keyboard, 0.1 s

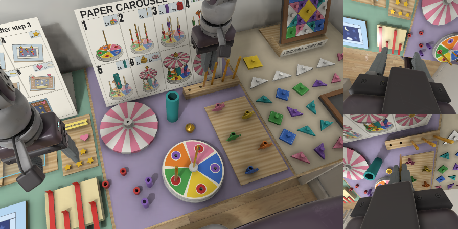R 98 497 464, 0 100 1, 95 0 31, 7. L -229 446 168, 1 100 0, 95 -1 31, 60. Base. Camera 1469, 0 86 52, 100 0 0

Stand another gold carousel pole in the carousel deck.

R> d2 s21 x7
